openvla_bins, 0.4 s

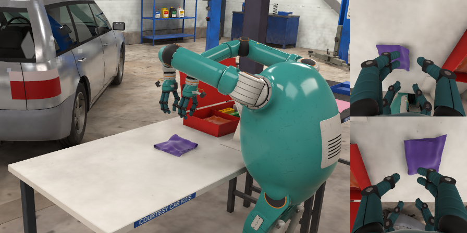R 57 -11 1897, -12 93 35, -63 20 -75, 36, tips 0 -27 146, 12 26 147, -12 26 147. L -22 -35 1959, 3 97 23, 63 -20 75, 35, tips 0 27 145, 12 -26 147, -12 -26 147. Base. Camera 717, 4 -95 -30

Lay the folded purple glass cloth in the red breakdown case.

139 177 131 127 121 126 81 128 128 128 128 128 128 128 128 128 141 178 126 128 120 126 79 128 128 128 128 128 128 128 128 128 128 128 128
